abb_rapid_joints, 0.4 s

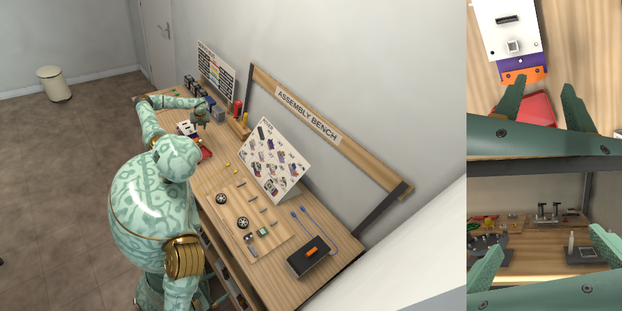R joints -19 39 -58 83 35 79 113, 207 -217 733, 96 26 -7, 27 -94 19, 110. L joints 80 103 -84 107 -131 93 61, 315 604 992, 5 22 -97, 99 -15 1, 45. Torso joints 354. Base. Camera 40 -531 2033, 28 61 -74, 94 -32 9
T_ROB_R: MoveAbsJ [-19.4,39.0,-58.5,82.9,35.5,78.6,113.3], vmax, fine, tool0;
T_ROB_R: g_MoveTo 110.0;
T_ROB_L: MoveAbsJ [80.2,102.7,-84.5,107.4,-131.0,93.4,60.8], vmax, fine, tool0;
T_ROB_L: g_MoveTo 45.4;
Set_torso [353.8];
Set_base [0.0,0.0,0.0];

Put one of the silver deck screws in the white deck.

T_ROB_L: MoveAbsJ [78.6,97.9,-80.7,121.8,-134.3,94.8,63.5], vmax, fine, tool0;
T_ROB_L: g_MoveTo 15.9;
